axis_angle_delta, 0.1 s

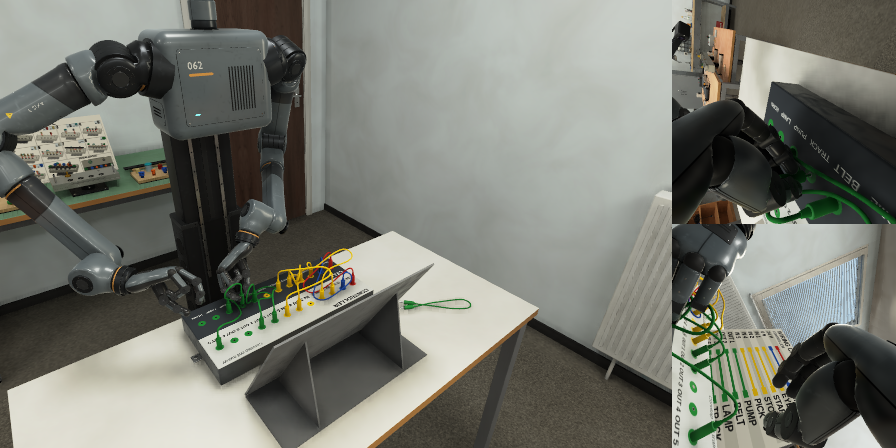R 347 -234 175, 67 35 -66, 19 77 60, 25, tips 17 26 124, 25 67 124, 6 67 124, -13 40 66. L 278 -85 90, 59 -4 -81, 21 97 10, 4, tips 18 -35 124, 24 -55 124, 6 -55 125, -14 -43 57. Base. Camera 1104 -448 763, -68 57 -46, 63 77 2

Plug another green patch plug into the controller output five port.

right position: 0.0 0.0 0.0; gripper: 2.5; thumb: 0.0 -0.1 -0.1; index: 0.0 0.0 0.0; middle: 0.0 0.0 0.0; ring: 0.0 0.0 0.0
left position: -0.1 0.0 -0.2; rotation: 0.00 0.00 -1.00 4.5; gripper: 0.0; thumb: 0.0 -1.0 -0.3; index: 0.0 0.3 -0.1; middle: 0.0 0.6 -0.3; ring: 0.0 0.1 0.1
base: 0.0 0.0 0.0
